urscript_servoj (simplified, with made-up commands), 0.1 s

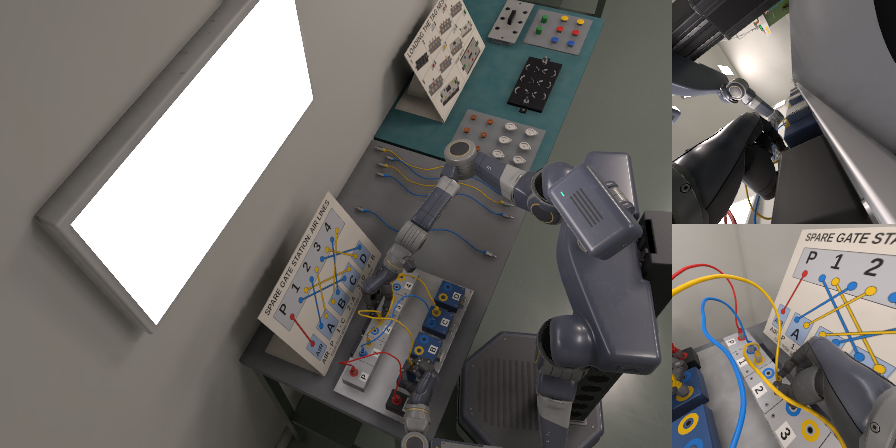R joints 34 76 -92 95 64 -39 63, 515 45 79, -13 57 -81, 96 28 4, 0, tips 17 36 124, 16 57 126, 6 44 66, -10 42 58, -22 41 53. L joints 82 47 -86 85 -46 88 9, 421 172 77, 59 -79 -13, 79 61 -10, 0, tips 15 -36 106, 19 -55 108, 7 -46 63, -11 -43 56, -22 -42 51. Torso joints 544. Base. Camera 369 759 1633, 16 -53 -83, -98 -14 -11
right: servoj([0.5884, 1.3350, -1.6115, 1.6610, 1.1257, -0.6738, 1.1024])
right: rq_move(255)
right: set_thumb([0.017, 0.036, 0.124])
right: set_index([0.016, 0.057, 0.126])
right: set_middle([0.006, 0.044, 0.066])
right: set_ring([-0.010, 0.042, 0.058])
right: set_little([-0.022, 0.041, 0.053])
left: servoj([1.4270, 0.8144, -1.4981, 1.4831, -0.8056, 1.5424, 0.1516])
left: rq_move(255)
left: set_thumb([0.015, -0.036, 0.106])
left: set_index([0.019, -0.055, 0.108])
left: set_middle([0.007, -0.046, 0.063])
left: set_ring([-0.011, -0.043, 0.056])
left: set_little([-0.022, -0.042, 0.051])
set_torso([0.544])
set_base([0.000, 0.000, 0.0000])

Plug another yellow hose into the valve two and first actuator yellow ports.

right: servoj([0.5825, 1.3296, -1.6213, 1.6523, 1.1236, -0.6785, 1.0997])
right: rq_move(254)
right: set_thumb([0.016, 0.043, 0.122])
right: set_index([0.018, 0.049, 0.123])
right: set_ring([-0.010, 0.042, 0.059])
right: set_little([-0.021, 0.041, 0.053])
left: servoj([1.4194, 0.8138, -1.4981, 1.4711, -0.8106, 1.5435, 0.1479])
left: rq_move(254)
left: set_thumb([0.019, -0.051, 0.098])
left: set_index([0.022, -0.042, 0.100])
left: set_middle([0.007, -0.045, 0.062])
set_torso([0.542])
set_base([0.000, 0.000, -0.0001])
